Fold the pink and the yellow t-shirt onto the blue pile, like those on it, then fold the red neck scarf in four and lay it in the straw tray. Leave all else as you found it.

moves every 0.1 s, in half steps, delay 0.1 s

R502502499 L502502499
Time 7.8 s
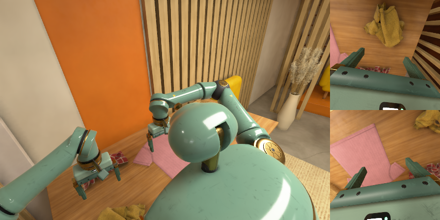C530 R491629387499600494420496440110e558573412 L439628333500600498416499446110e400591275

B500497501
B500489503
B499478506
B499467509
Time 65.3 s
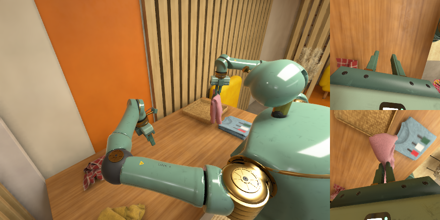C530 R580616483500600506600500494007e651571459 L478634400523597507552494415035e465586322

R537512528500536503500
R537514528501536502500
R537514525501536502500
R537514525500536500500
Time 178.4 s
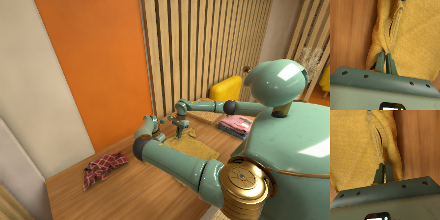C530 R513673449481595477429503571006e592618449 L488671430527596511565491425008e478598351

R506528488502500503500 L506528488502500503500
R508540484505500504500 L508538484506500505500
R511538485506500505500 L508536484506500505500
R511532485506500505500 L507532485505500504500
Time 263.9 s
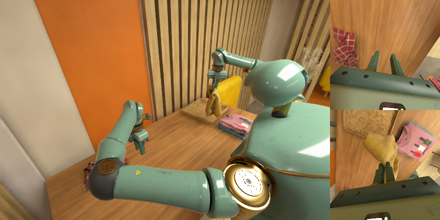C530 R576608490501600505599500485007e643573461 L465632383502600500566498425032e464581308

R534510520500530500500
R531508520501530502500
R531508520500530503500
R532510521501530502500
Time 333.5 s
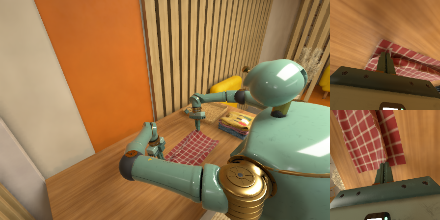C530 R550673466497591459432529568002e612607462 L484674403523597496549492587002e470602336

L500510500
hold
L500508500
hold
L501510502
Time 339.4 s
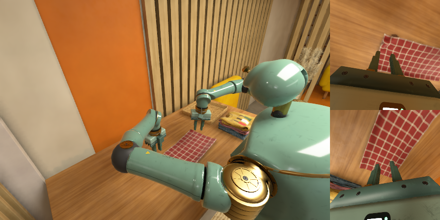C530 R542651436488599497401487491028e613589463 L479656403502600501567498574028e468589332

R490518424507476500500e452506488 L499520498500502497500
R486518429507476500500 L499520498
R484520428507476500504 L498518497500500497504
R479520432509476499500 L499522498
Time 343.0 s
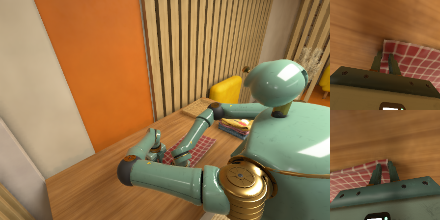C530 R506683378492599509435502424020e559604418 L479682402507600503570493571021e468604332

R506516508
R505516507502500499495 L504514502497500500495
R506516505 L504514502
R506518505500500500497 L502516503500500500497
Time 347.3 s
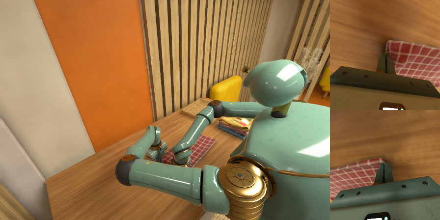C530 R508680380495599510435504424002e559602419 L481678402511599505569489571002e468603331

R498514497502500499500 L497510495500500497512
R500510497 L498506497
L499504498501500502512
R500512500 L499494498498500504500
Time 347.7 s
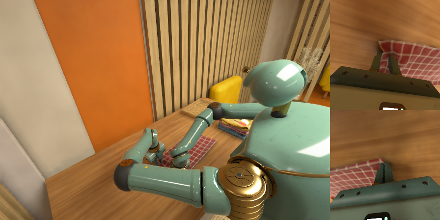C530 R507681379496599512435506424002e558603416 L480679401514599507569485571034e467604328

L500482497495500506511
R502510499 L500466497491500509500
L500458497491500509500
R502510499 L500476497
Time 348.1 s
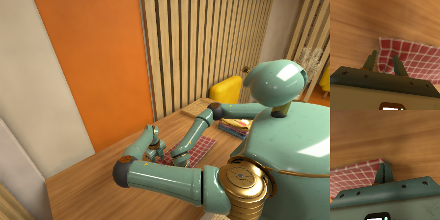C530 R507682379496599512435506424002e558603416 L479671401508600503570492571045e467597330

hold
hold
L500508500
R500508500500500500514 L502508499500502500503
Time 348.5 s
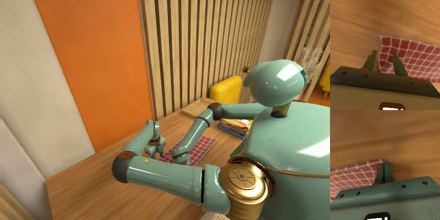C530 R507682379496599512435506424002e558603416 L479668401507600502570493571045e467597330

R499508498500500500507 L500508500500504500500
R498508497500500500513 L499506498500508500494
R498506497 L497504500501512502500
R498504497500500500505 L497506500501514502496
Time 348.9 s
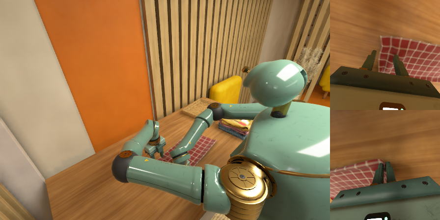C530 R507682379496599512435506424016e558603416 L479668401508600501572493569044e467596330

R500494497498502501500 L496506501501516502500
R504480495498502504503 L492506503501520502500
R505468497498504504500 L491506504501522502500
R505462497497504502500 L492506503502522503497
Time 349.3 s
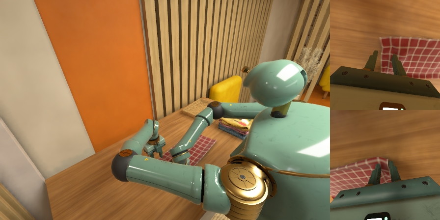C530 R507677378494599511434504425024e559599418 L478667401506600501582494557040e467595331

R506468501497512502500 L495506503502522503500
R506478508496524505500 L495508503501520502500
R509484520496532505500 L497510502501518502500
R515486531495534503500 L496508501501518502500
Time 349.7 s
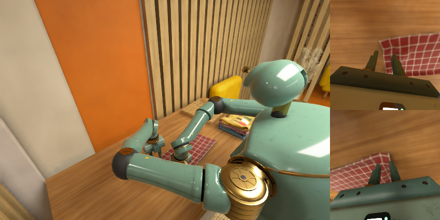C530 R508669379492599508424500435024e560595422 L476667403505600502590495543037e467594331

R521488539495534503500 L496508501500518503500
R525492549495534503500e530502550 L497510502500518503497
R530494557495534503500e537504555 L498508501501518502507
R534494562495534503500e543500558 L498508501501518502500
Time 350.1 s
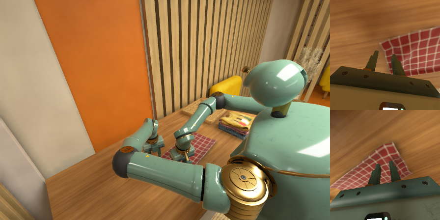C530 R513664389491599507410495457024e567595434 L476667403504600501595496530034e467593332

R535492566497534502500e548498557 L498508501500518500500
R536494572497534502500 L500508503500518500500
R535498573495534503500 L500510503501518502500
R533500575495534503505 L498510501501518502497
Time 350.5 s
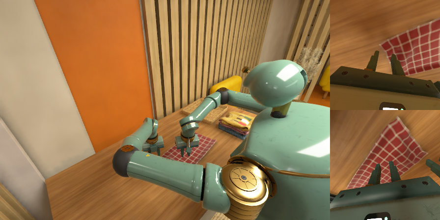C530 R520661402490599506402492479024e576595444 L475667404504600501598496518034e468593332

R532500573497534502500 L498508501500518503507
R532500573497534502497 L498508501500518503500
R529504568495534503500 L500508500501520502500
R525506563495534503500 L500508500501520502500
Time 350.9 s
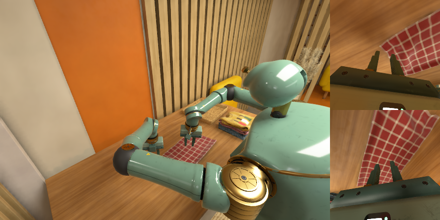C530 R527659418489599505401488506028e589595454 L475667404502600501600498503031e468592333

R522508558498534504500 L500508500501518502500
R519510555500532503500 L500510500500518500500
R518512556498532501500 L500510500500518500500
R515514556498534501500 L500510500500518500500
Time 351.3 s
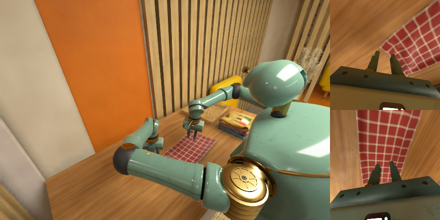C530 R532659432487599505406486532026e600596459 L475667405502600501599499488031e468591333

R515514556498534504500 L500510500500518500500
R515514556498534504500e530516508 L497512500500518500500
R512516555498532501500 L498512501500518500500
R511520554498532501500 L500512500500518500500
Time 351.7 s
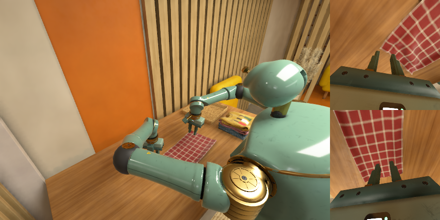C530 R535660444487599507418485556026e607598462 L475667405502600501597499474031e468591333

R508520553500534503500 L500512500500518500500
R509520555498534504500 L498512501500518500500
R509522555498532504500 L498512501500518500500
R509524555500532503500 L500512500500518500500
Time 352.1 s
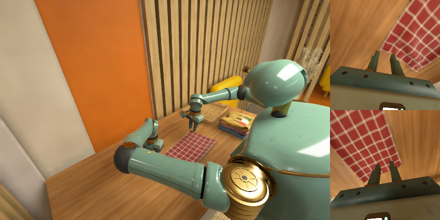C530 R537662456487599508436486575026e612601463 L475668405502600501592499461031e468591334

R507526554500534503500 L500512500500518500500
R505526553498534504500 L500512500500518500500
R505526553497532502500 L500512500500518500500
R504528551498532501500 L501514502500518500500
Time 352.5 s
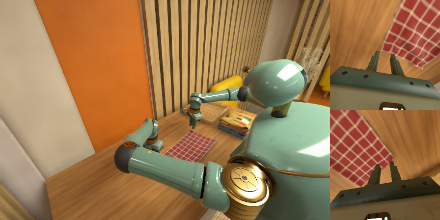C530 R539667470487599509460486591026e614604463 L476669406502600500585498447031e468591335

R502524538501524502500 L501512502500514500500
R502516516501510502500 L502510499
hold
hold
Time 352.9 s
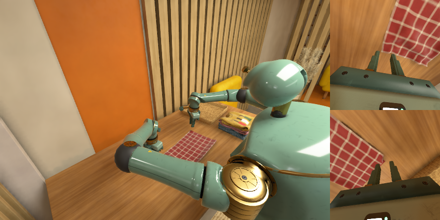C530 R539669476488599510474487596026e614606463 L476669406502600500580498440031e469591335

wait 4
L502508499
hold
hold
R498522497497510500503 L499522498
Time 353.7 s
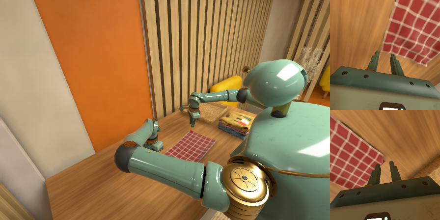C530 R539669476488599511473486595026e614606463 L476669406502600500580498440031e469591335

R495534496496522498497 L499534498499500498500
R495536496496524498500 L499538498
R496534498497524500496 L502536499499500498500
R499534498496524501506 L502534499498500497500
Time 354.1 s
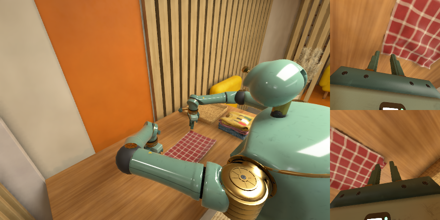C530 R538674476491599509488490599022e611608462 L476674405503600499580497440031e469594336

R499532498494522499500 L500532500
R500530497497514500500 L500530500
R500528497500508500500 L499528498
R502528499500506500500 L502526499
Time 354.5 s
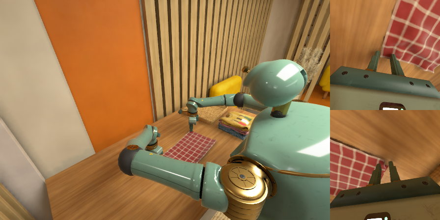C530 R537679475492599508502492600022e610612460 L476679406505600498580495440031e470597337

R502526499500504500500 L500526500
R500518500 L500520500
L500514500498500501500
R500510500 L500514500498500501497
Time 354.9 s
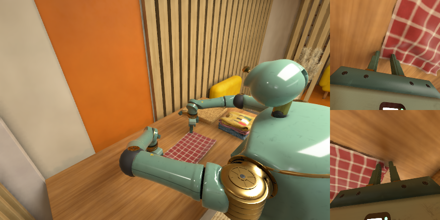C530 R538682475493599508504492600022e609613460 L476682406504600498580495440031e470599338

L500514500500500500490
hold
L499514498500500500509
hold
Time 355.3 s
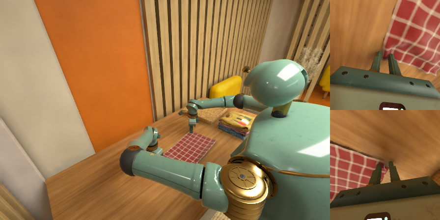C530 R538682475493599508504492600022e609613460 L476682406504600498580495440023e470599338

hold
hold
R500510500500500500496 L497514500500500500495
L499514498
R499510498500500500495 L503514498500500500492
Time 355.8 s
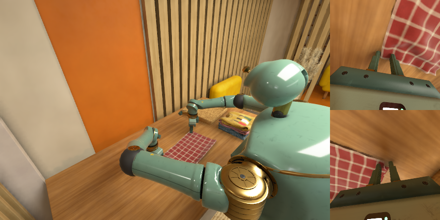C530 R538682475493599508504492600018e609614460 L476682406505600498580495440024e470599338

R499508498 L505514497
R499508498500500500496 L505514494500500500493
R499508498 L505514494
L505514494500500500497
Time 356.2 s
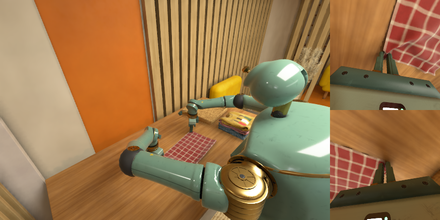C530 R538682475493599508504492600008e609613460 L477682405505600498580495440011e470599337

R499508496 L505514494
R499508496500500500492 L504514495498500501495
L505514494
R502510499
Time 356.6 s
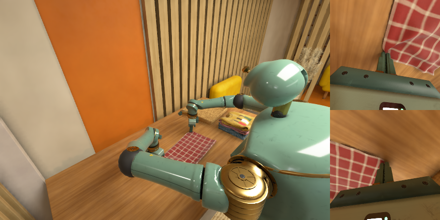C530 R537682474493599508504492600002e609613460 L477682404504600498580495440002e469598337

hold
L502514496
hold
hold
R507488495500490503500 L502496496504502499500
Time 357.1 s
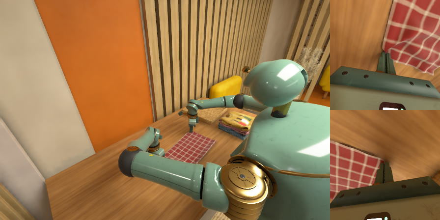C530 R537682474493599508504492600002e609614460 L478682404504600498580496440002e469598336

R512468489500480507500 L502478499507506500500
R515458487499478508500 L503466500509508499500
R515458490496478508500 L506464501508506497500
R511456492496476508500 L503460500509506499500
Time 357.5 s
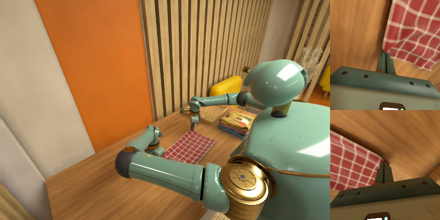C530 R540673472487599506491493599002e617609463 L478674404505600503577498437002e467594332

R509454491497476507500 L503456500509508499500
R505450494497478507500 L504454499509508499500e494466477
R503450498497478507500 L506452501509506499500
R502446499500476510500 L503448505509506499500
